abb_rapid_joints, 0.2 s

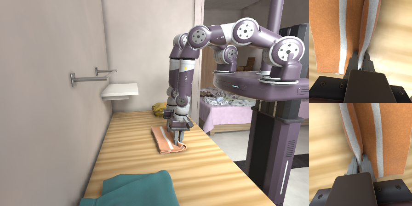R joints -10 49 41 85 1 -1 -81, 410 -127 799, 9 2 -100, 100 0 9, 14. L joints -25 62 19 94 -4 0 -62, 409 25 800, 9 -4 -100, -100 0 -9, 16. Torso joints 795. Base. Camera 627 756 1212, -14 -96 -26, -99 15 -3
T_ROB_R: MoveAbsJ [-10.0,49.3,40.9,85.3,0.8,-0.9,-80.7], vmax, fine, tool0;
T_ROB_R: g_MoveTo 13.8;
T_ROB_L: MoveAbsJ [-25.2,61.6,19.0,93.7,-3.6,0.1,-61.6], vmax, fine, tool0;
T_ROB_L: g_MoveTo 16.0;
Set_torso [795.4];
Set_base [0.0,0.0,0.0];

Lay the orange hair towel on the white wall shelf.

T_ROB_R: MoveAbsJ [-9.8,50.4,40.2,83.9,0.7,0.5,-80.7], vmax, fine, tool0;
T_ROB_R: g_MoveTo 0.5;
T_ROB_L: MoveAbsJ [-24.9,62.9,17.6,92.9,-2.6,1.3,-62.9], vmax, fine, tool0;
T_ROB_L: g_MoveTo 8.4;
Set_base [0.0,0.2,0.0];
